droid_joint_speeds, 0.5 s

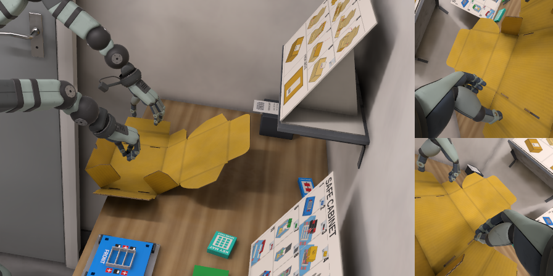R joints 119 5 55 77 32 -5 -25, 613 61 904, 1 21 -98, 93 36 9, 0, tips 13 34 105, 18 44 106, 3 44 105, -10 42 102. L joints 138 22 11 90 12 -11 -39, 618 273 888, 3 13 -99, -96 27 1, 61, tips 12 -2 104, 18 -76 105, 3 -76 105, -11 -77 102. Torso joints 614. Base. Camera 898 -1205 1812, -5 84 -54, 99 13 10

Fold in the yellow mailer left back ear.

[-0.12, -0.16, -0.01, -0.27, -0.13, -0.10, -0.10, 1.00, -0.001, 0.007, -0.003, 0.000, -0.006, 0.000, 0.000, 0.000, -0.001, 0.000, 0.000, 0.000, -0.14, -0.02, -0.06, -0.42, 0.10, -0.19, 0.11, 0.24, 0.000, 0.000, 0.000, 0.000, 0.000, 0.000, 0.000, 0.000, 0.000, 0.000, 0.000, 0.000, 0.000, 0.000, 0.000, 0.000]
